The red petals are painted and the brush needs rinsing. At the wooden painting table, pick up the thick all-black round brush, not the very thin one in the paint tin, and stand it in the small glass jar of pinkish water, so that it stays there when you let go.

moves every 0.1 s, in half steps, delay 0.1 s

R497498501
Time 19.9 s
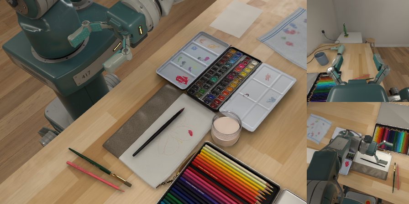C554 R467574325432506427427495568070

R502512504503500495500
R508536510509500489500
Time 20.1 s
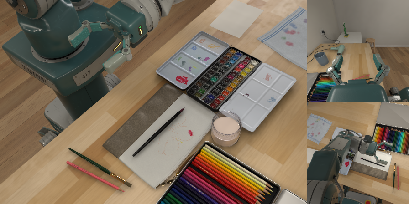C554 R467574325432507427427495568070

R514562515515502483500
R520584521521502476500
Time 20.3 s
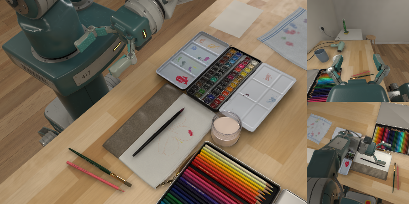C554 R469579326432513428427496568070

R522596522524502472500
R520598521525500470460
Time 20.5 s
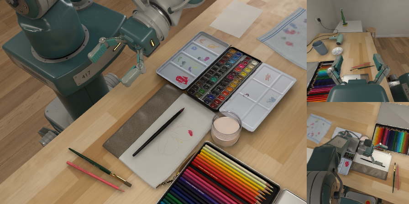C554 R471589329434525430427497568070

R518596517527500470460
R514592515527502470460
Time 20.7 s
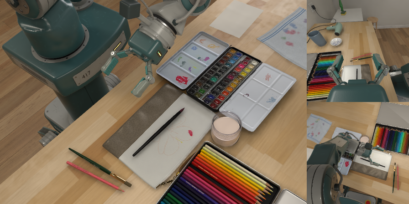C554 R474600331437538432427499568064

R512590512526502471500
R510586511525502470500
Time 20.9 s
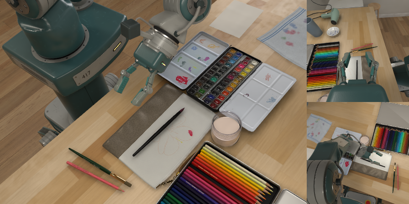C554 R476611332441551437427500569030

R508584507526502469500
R504582505526500469500
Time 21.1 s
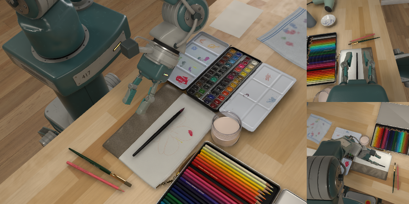C554 R477620333447562443428502569028

R501578503525500470500
R500576500526502471500
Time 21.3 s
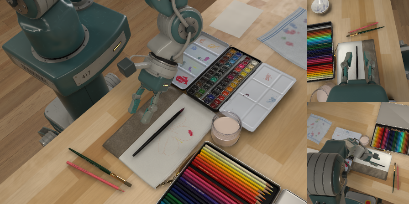C554 R477627333452571448428503569028

R499566497524502472500
R496556495521500476500
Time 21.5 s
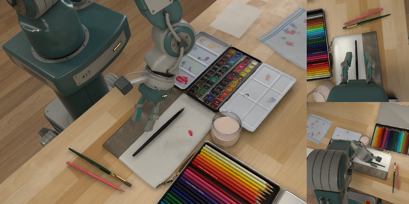C554 R478636334460580455429504570028

R495542497517500480500
R495530497511500486500
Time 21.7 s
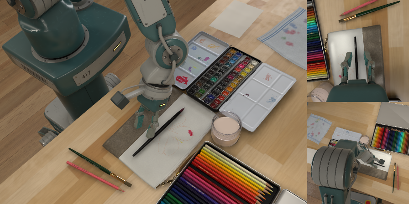C554 R477644333468587463430504571028

R497516498508500491500
hold
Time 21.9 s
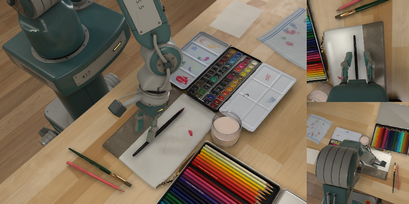C554 R477646333472590466430505571028

hold
hold
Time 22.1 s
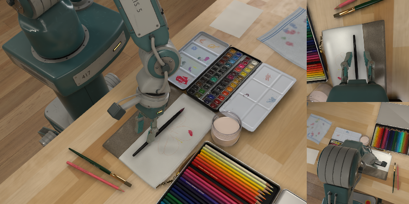C554 R477647333473591467430505571028

hold
hold
R496496500
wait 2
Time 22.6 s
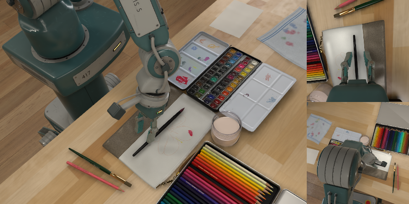C554 R477647333473591467430505571028

hold
R500498500
R504498498
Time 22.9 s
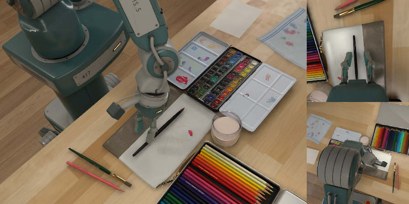C554 R477647333473591467430505571028

R507500497
R505502499498498499500
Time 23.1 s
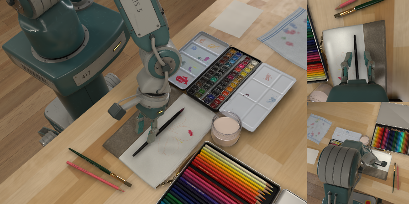C554 R478647332473591467430505571028

R504504498
R503504499500498500500
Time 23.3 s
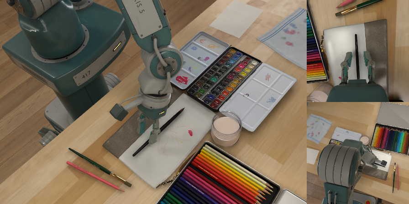C554 R478648332474590467429506571028

R503506499
R500506500
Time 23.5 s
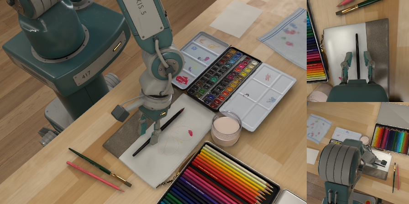C554 R479649332474590467429505570028

R498506499
R498506499
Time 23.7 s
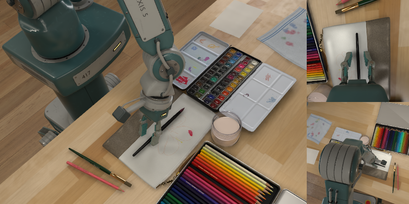C554 R479650332474591467429505570028

R500506500
R500506500
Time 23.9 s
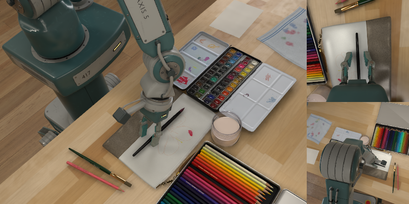C554 R479651332474591467429505570028

R497506501
R497506501
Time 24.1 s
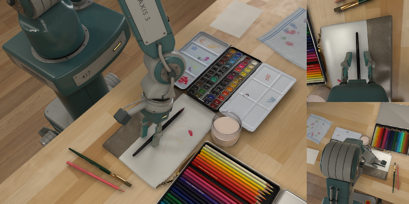C554 R479652332474590467429505570028

R497498501
hold
